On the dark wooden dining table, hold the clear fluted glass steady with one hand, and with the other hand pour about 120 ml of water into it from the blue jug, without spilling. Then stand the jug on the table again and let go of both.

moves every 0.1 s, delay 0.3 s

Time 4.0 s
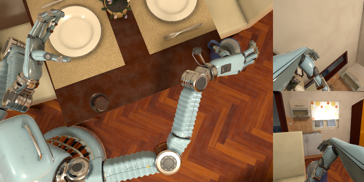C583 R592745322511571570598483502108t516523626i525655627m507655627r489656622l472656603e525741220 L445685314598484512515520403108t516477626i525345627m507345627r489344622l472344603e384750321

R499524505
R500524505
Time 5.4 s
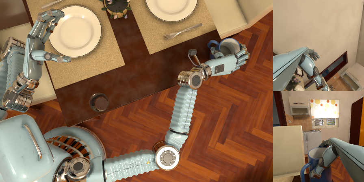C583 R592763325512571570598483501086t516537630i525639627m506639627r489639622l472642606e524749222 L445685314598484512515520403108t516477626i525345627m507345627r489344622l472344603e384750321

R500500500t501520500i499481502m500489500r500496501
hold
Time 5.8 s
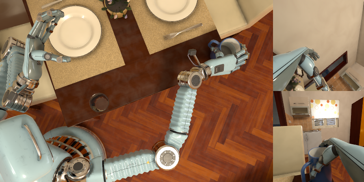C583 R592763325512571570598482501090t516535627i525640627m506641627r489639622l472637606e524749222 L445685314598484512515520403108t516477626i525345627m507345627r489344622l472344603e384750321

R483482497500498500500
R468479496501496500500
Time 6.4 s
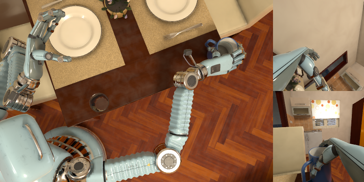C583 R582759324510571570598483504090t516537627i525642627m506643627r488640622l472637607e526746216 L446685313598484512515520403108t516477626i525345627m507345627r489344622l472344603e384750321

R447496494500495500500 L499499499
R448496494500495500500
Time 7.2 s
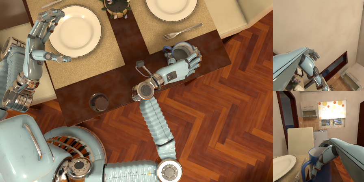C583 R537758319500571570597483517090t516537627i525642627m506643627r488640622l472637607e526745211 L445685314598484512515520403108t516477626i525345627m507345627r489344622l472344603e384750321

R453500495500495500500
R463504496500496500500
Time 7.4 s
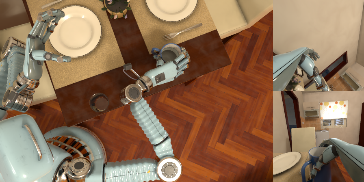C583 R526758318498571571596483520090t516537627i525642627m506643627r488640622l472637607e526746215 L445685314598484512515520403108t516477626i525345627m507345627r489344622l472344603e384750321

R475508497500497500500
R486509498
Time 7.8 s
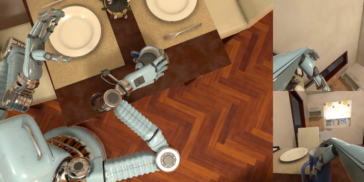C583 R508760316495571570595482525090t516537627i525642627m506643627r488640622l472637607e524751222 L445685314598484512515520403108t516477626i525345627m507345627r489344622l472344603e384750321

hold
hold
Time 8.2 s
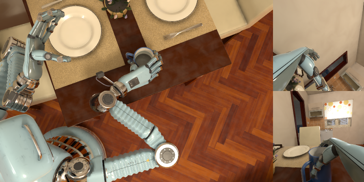C583 R505764316494571570595482526090t516537627i526642627m506643627r488640622l472637607e524752223 L445685314598484512515520403108t516477626i525345627m507345627r489344622l472344603e384750321

R500500500500500501500t500501500i500500501m500500501r500500501
R500499499t500498499i500502500m500502500r500502500l500502500
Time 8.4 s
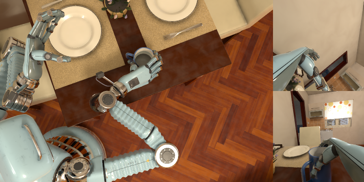C583 R505764316494571570595482526090t516537627i526642627m506643627r488640622l472637607e524752223 L445685314598484512515520403108t516477626i525345627m507345627r489344622l472344603e384750321

R500498499t500496499i500505500m500505500r500504500l500504500
R500497499t500494501i500509500m500510500r500511500l500511500
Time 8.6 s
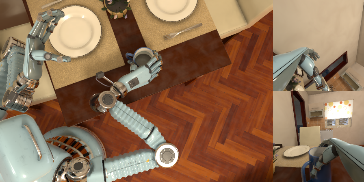C583 R505764316494571570595482526090t516536628i526643627m506643627r489640622l472637607e524752223 L445685314598484512515520403108t516477626i525345627m507345627r489344622l472344603e384750321

R500496499t501487499i499512500m500511500l500517496
R500491500t500486498i499507500m500507500r500509500l499515494
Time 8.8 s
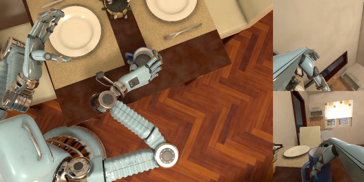C583 R505764316494571570595482526094t516534627i526645627m506645627r488642622l472639606e524752223 L445685314598484512515520403108t516477626i525345627m507345627r489344622l472344603e384750321

R500485500t500493499m500502500r500506500l500504498
R499479499t500499500
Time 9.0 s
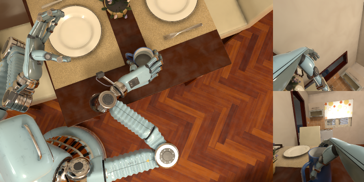C583 R505763316494571570595483526108t516528627i526654627m507654627r488651622l472651605e524752223 L445685313598484512515520403108t516477626i525345627m507345627r489344622l472344603e384750321

R499477499
R500485500t500501500
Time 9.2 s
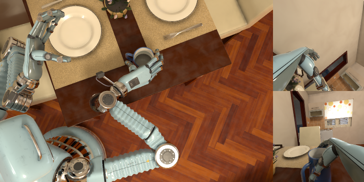C583 R505761316494571570595483526108t516521626i525656627m507656627r488654622l471658602e524750223 L445685314598484512515520403108t516477626i525345627m507345627r489344622l472344603e384750321

hold
hold
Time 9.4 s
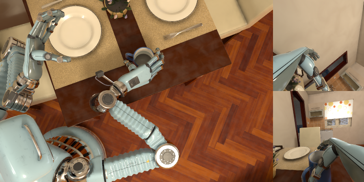C583 R505756316494571570595483526108t516522626i525656627m507656627r488656622l472655603e524748224 L445685314598484512515520403108t516477626i525345627m507345627r489344622l472344603e384750321

hold
R499499499
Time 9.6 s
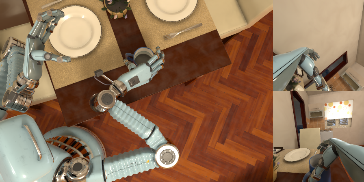C583 R505753316493571570595483526108t516523626i525656627m507656627r488656622l472655603e524747224 L445685314598484512515520403108t516477626i525345627m507345627r489344622l472344603e384750321

R499496499e500496499 L499496498e507504496
R499490499e499490497 L499490497e515507490
R499483499501500500500e498484496 L499484497e517506486
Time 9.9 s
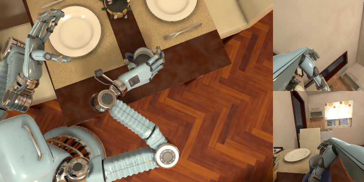C583 R505753316493571570595483526108t516523626i525656627m507656627r488656622l472655603e524747224 L445685314598484512515520403108t516477626i525345627m507345627r489344622l472344603e384750321

R499479499e497479494 L499481498501500499500e514503483
R499476499e496475494 L499477498e514498482
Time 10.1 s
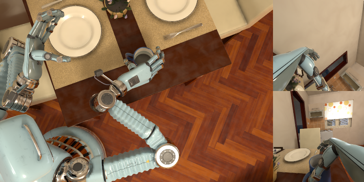C583 R505751316493571570595483526108t516523626i525656627m507656627r488656622l472655603e524745224 L445683313598484512515520403108t516477626i525345627m507345627r489344622l472344603e387751319

R500472498e496474495 L499473498e516492481
R500475499e496476495 L499475499e512490483
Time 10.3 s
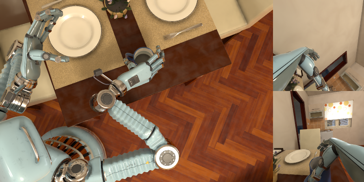C583 R505747316493570571595482526108t516523626i525656627m507656627r488656622l472655603e523741223 L445679313598484511515521403108t516477626i525345627m507345627r489344622l472344603e390752315

R499479500e496479495 L500479500e507491485
R499480500e496479495 L500480500e505491485
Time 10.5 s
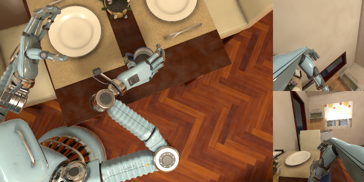C583 R505742316494570571595482526108t516523626i525656627m507656627r488656622l472655603e522735222 L445674312598483511515521403108t516477626i525345627m507345627r489344622l472344603e394750311

R500479499e496478494 L499479499e504489485
R500479499e496478494 L499479499e504488485
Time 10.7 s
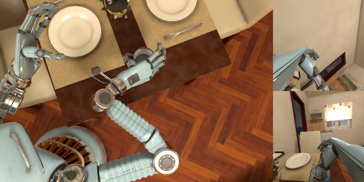C583 R505737316493570571595483526108t516523626i525656627m507656627r488656622l472655603e521730221 L445669312598484511515521403108t516477626i525345627m507345627r489344622l472344603e395748308

R500481499e496479495 L500481500e503489485
R500480500e496479495 L500480500e503488486
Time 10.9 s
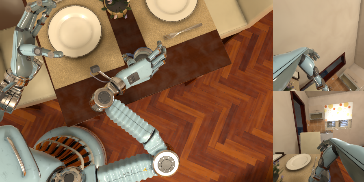C583 R505732316493570571595482526108t516523626i525656627m507656627r488656622l472655603e520725220 L445664312598483511515521403108t516477626i525345627m507345627r489344622l472344603e396745305

R499478500e496478496 L499479500e504487485
R499478500e496477496 L499479500e505486485
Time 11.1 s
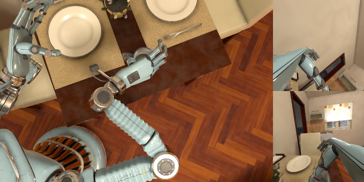C583 R505728315493570571595483526108t516523626i525656627m507656627r488656622l472655603e519720219 L445660312598483511515521403108t516477626i525345627m507345627r489344622l472344603e397743301

R500481500e497479495 L500481500e504487486
R500481499e497480496 L500482500e504487486
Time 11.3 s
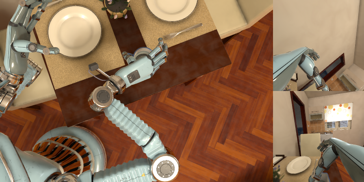C583 R505723316493570571595483526108t516523626i525656627m507656627r488656622l472655603e518716218 L445655312598483511515521403108t516477626i525345627m507345627r489344622l472344603e397740298

R500481499e497480496 L500481500e505486486
R500482500e497480496 L500481501e504486486
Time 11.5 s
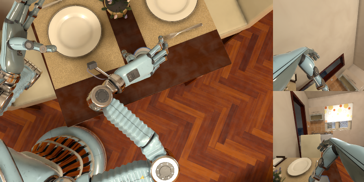C583 R505719316493570571595483526108t516523626i525656627m507656627r488656622l472655603e518711217 L445651312598483511515521403108t516477626i525345627m507345627r489344622l472344603e398737295

R500482500e496480497 L500482501e505486485
R500482500e497481497 L500483500e506487484
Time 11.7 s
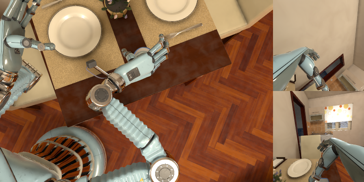C583 R505714315493570571595483526108t516523626i525656627m507656627r488656622l472655603e517706216 L445646312598483511515521403108t516477626i525345627m507345627r489344622l472344603e399734292

R499482500e497481497 L500482500e507486484
R499483500e497480497 L500483501499500500500e509486482
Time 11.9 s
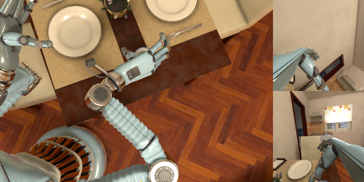C583 R505711316493570571595483526108t516523626i525656627m507656627r488656622l472655603e516702215 L445643313598483511515521403108t516477626i525345627m507345627r489344622l472344603e400731289

R500485501e497481497 L500486501e508489480
R501490501499500500500e497486497 L500491501e507494480
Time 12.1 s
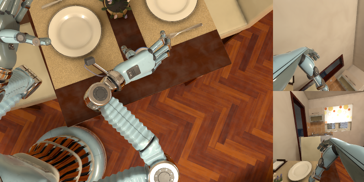C583 R505707316493570571595483526108t516523626i525656627m507656627r488656622l472655603e515698215 L445639313598483511515521403108t516477626i525345627m507345627r489344622l472344603e401728286

R500497500e499493499 L500496501500499500500e509498483
L500500501e507500491
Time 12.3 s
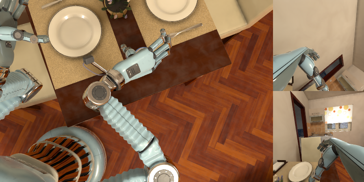C583 R505703316494570571595483526108t516523626i525656627m507656627r488656622l472655603e515694214 L445635313598484511514520403108t516477626i525345627m507345627r489344622l472344603e403726281

Le504500497
L499498500500500500500
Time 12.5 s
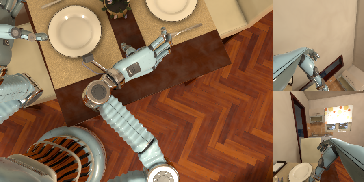C583 R505702316493571570595483526108t516523626i525656627m507656627r488656622l472655603e514692214 L445634313598484511515520403108t516477626i525345627m507345627r489344622l472344603e405725277

L499498499
R500499500 L500500499
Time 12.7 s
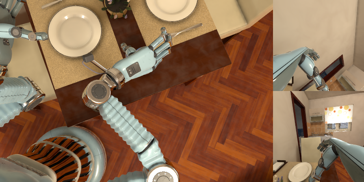C583 R505703316493571570595483526108t516523626i525656627m507656627r488656622l472655603e514692214 L445635314598484512515520403108t516477626i525345627m507345627r489344622l472344603e405726277

R500507502501496500500 L506512500500502501500e486510506
R499516504501491501500 L514528502499505503500e468520514
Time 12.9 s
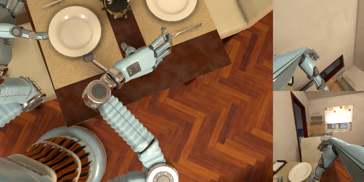C583 R505702316493571570595483526108t516523626i525656627m507656627r488656622l472655603e514692214 L445634314598484512515520403108t516477626i525345627m507345627r489344622l472344603e406725277

R498523504501487502500 L520540504499507504500e457526516
R498527502501486502500 L523545503499509504500e453525515
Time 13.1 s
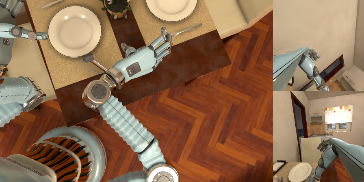C583 R505703316492571570594483528108t516523626i525656627m507656627r488656622l472655603e515692213 L447636313598485511514520403108t516477626i525345627m507345627r489344622l472344603e403727278

R498530498501485502500 L524547503499509505500e451520514
R497531494501485502500 L524547503498509505500e455516509
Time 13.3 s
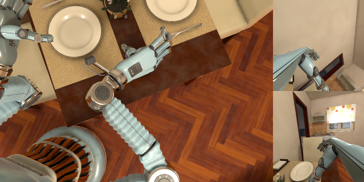C583 R504707317486570570592483535108t516523626i525656627m507656627r488656622l472655603e516694208 L450642314599487508510520402108t516477626i525345627m507345627r489344622l472344603e394733281

R496531489501485502500 L523547503498509505500e467518499
R495532486501485502500 L523547503499509505500e477520492
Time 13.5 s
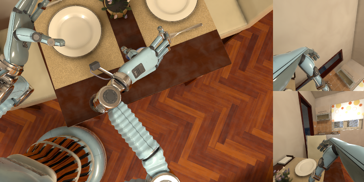C583 R504713318478570568588485544108t516523626i525656627m507656627r488656622l472655603e517696202 L455653314599490501503519402108t516477626i525345627m507345627r489344622l472344603e384737284

R493533482501485502500e500517466 L524548504499509505500e482518490
R491532478501485502500e497529463 L524547504498509505500e484515491
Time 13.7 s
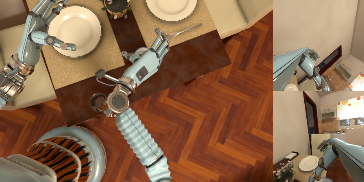C583 R502722315467569565581486556108t516523626i525656627m507656627r488656622l472655603e518697196 L462666315600494494495518402108t516477626i525345627m507345627r489344622l472344603e377741284

R490530473501486503500e495527461 L524546503498508505500e486511492
R489528471501486502500e494519463 L524546503499508505500e488508494
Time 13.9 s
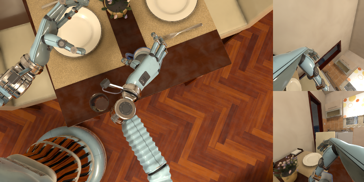C583 R500729312459568561575486565108t516523626i525656627m507656627r488656622l472655603e518700188 L467676315599498487487517402108t516477626i525345627m507345627r489344622l472344603e373746282

R488526470501487502500e493513465 L524547504499508505500e490506496
R486525469500487502500e492510468 L524548504499508505500e492504499
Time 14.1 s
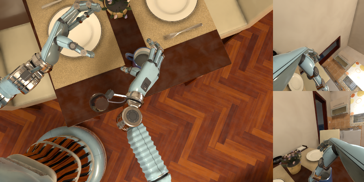C583 R499734307453567558569487571108t516523626i525656627m507656627r488656622l472655603e517706180 L471684315598500482482515403108t516477626i525345627m507345627r489344622l472344603e370748280

R484522468500487502500e492507469 L524546503499508505500e494501501
R483520467501488502500e492503471 L524546504498508505500e497498503
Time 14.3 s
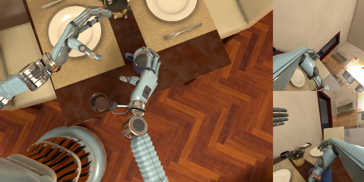C583 R496740301446566553561487578108t516523626i525656627m507656627r488656622l472655603e515709172 L477695316597504476476514404108t516477626i525345627m507345627r489344622l472344603e367750279

R483518467501488502500e493497474 L524546504498508505500e500494506
R482517467500488502500e495491478 L524547504499508505500e502492508
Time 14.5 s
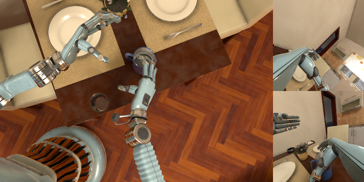C583 R491747292439565546552488585108t516523626i525656627m507656627r488656622l472655603e513711165 L483708316594508468467512406108t516477626i525345627m507345627r489344622l472344603e366750279

R481515467500488502500 L525547504499508505500e506489510
R480513467500489502500 L525546504499508505500e510485512
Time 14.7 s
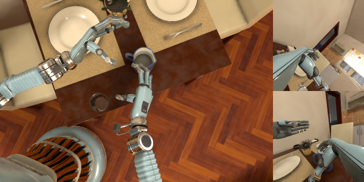C583 R488750286436564543546487588108t516523626i525656627m507656627r488656622l472655603e511711159 L487716317593509463463510408108t516477626i525345627m507345627r489344622l472344603e366749280

R482510470500490502500e501477493 L522541503499507505500e512484512
R485508475500491502500e502477499 L518534503499505504500e513484510
